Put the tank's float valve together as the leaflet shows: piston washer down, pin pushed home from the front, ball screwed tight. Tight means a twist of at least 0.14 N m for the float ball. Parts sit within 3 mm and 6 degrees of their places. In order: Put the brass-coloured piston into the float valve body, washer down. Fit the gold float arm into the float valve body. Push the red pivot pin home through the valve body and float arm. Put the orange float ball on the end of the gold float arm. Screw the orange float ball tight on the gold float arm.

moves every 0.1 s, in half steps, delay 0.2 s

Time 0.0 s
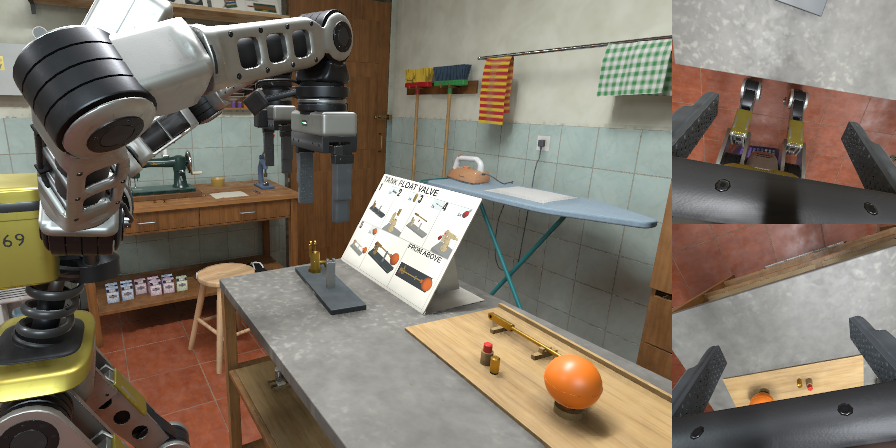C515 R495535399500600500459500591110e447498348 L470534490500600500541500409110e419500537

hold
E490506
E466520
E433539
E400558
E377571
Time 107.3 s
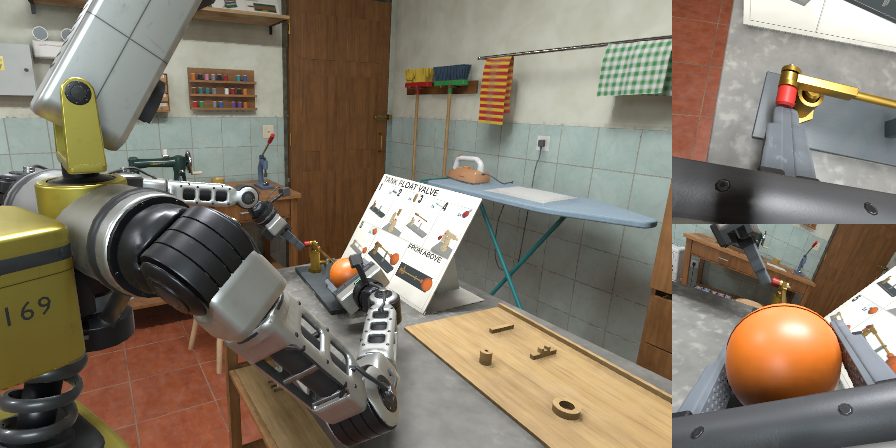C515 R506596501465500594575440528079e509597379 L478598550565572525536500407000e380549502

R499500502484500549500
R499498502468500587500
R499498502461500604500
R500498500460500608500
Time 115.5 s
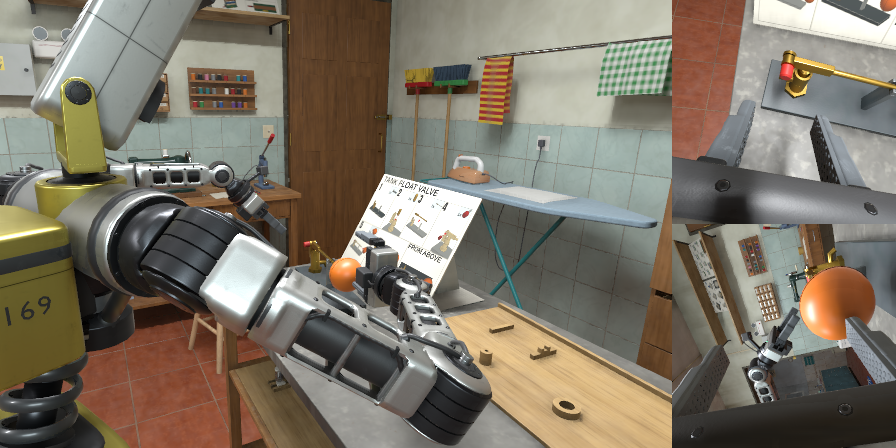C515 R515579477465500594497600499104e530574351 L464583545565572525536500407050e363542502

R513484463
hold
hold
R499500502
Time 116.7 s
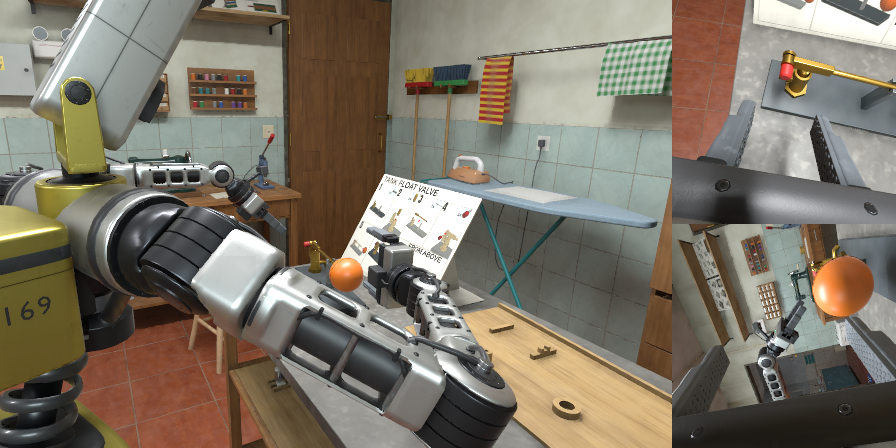C515 R518575467465500594497600499104e530571344 L464583545565572525536500407050e363542502

done
